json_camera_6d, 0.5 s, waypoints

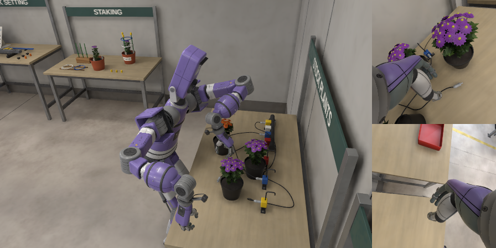R 33 417 1277, 40 43 81, -51 84 -20, 27, tips 14 26 125, 24 68 125, 6 68 125, -10 41 66. L 208 168 1670, -14 77 62, -90 -35 24, 43, tips 15 -17 124, 24 -74 126, 6 -77 125, -10 -40 66. Base. Camera 1231, -5 -84 -54
{"right": {"position": [0.033, 0.417, 1.277], "rotation": [0.764, 0.332, -0.553, -0.509, 0.838, -0.199], "gripper": 0.027, "thumb": [0.014, 0.026, 0.125], "index": [0.024, 0.068, 0.125], "middle": [0.006, 0.068, 0.125], "ring": [-0.010, 0.041, 0.066]}, "left": {"position": [0.208, 0.168, 1.670], "rotation": [-0.405, 0.527, -0.747, -0.904, -0.355, 0.240], "gripper": 0.043, "thumb": [0.015, -0.017, 0.124], "index": [0.024, -0.074, 0.126], "middle": [0.006, -0.077, 0.125], "ring": [-0.010, -0.040, 0.066]}, "base": [0.000, 0.000, 0.000]}

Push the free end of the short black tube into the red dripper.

{"right": {"position": [0.033, 0.417, 1.277], "rotation": [0.764, 0.332, -0.553, -0.508, 0.838, -0.199], "gripper": 0.027, "thumb": [0.015, 0.026, 0.125], "index": [0.024, 0.068, 0.125], "middle": [0.005, 0.068, 0.125], "ring": [-0.010, 0.041, 0.066]}, "left": {"position": [0.189, 0.242, 1.705], "rotation": [-0.455, 0.463, -0.760, -0.891, -0.239, 0.387], "gripper": 0.028, "thumb": [0.015, -0.026, 0.124], "index": [0.023, -0.066, 0.125], "middle": [0.006, -0.066, 0.125], "ring": [-0.010, -0.040, 0.066]}, "base": [0.000, 0.000, 0.000]}
